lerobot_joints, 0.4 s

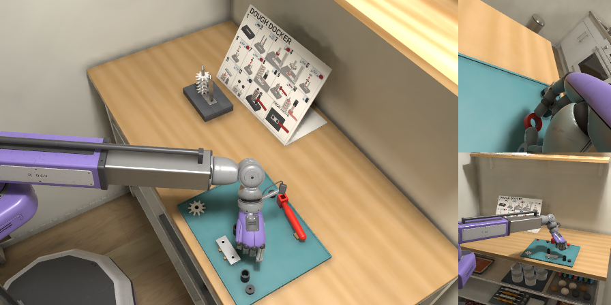R joints 45 83 232 -37 -84 92, 486 -591 46, -1 1 -100, -68 -74 0, 2, tips 18 31 104, 19 63 104, 7 33 76, -8 29 69, -17 31 61. Torso joints 708. Base. Camera 29 -940 1172, 45 44 -78, 70 -71 0
{"j1.pos": 44.9, "j2.pos": 83.5, "j3.pos": 231.5, "j4.pos": -37.2, "j5.pos": -83.8, "j6.pos": 91.8, "grip.pos": 2, "thumb_x.pos": 18.1, "thumb_y.pos": 30.7, "thumb_z.pos": 104.3, "index_x.pos": 18.6, "index_y.pos": 62.8, "index_z.pos": 104.4, "middle_x.pos": 6.7, "middle_y.pos": 32.9, "middle_z.pos": 76.1, "ring_x.pos": -8.4, "ring_y.pos": 29.0, "ring_z.pos": 69.3, "little_x.pos": -16.6, "little_y.pos": 31.3, "little_z.pos": 60.7, "t1.pos": 708.1, "forward.pos": 0.0, "left.pos": 0.0, "turn_left.pos": 0.0}

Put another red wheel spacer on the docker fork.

{"j1.pos": 40.8, "j2.pos": 84.9, "j3.pos": 188.7, "j4.pos": -36.1, "j5.pos": -79.1, "j6.pos": 82.8, "grip.pos": 0, "thumb_x.pos": 18.0, "thumb_y.pos": 32.1, "thumb_z.pos": 102.9, "index_x.pos": 19.2, "index_y.pos": 58.7, "index_z.pos": 102.5, "middle_x.pos": 6.6, "middle_y.pos": 32.9, "middle_z.pos": 76.0, "ring_x.pos": -8.5, "ring_y.pos": 28.9, "ring_z.pos": 67.4, "little_x.pos": -15.9, "little_y.pos": 31.1, "little_z.pos": 62.2, "t1.pos": 708.1, "forward.pos": 0.0, "left.pos": 0.0, "turn_left.pos": 0.0}
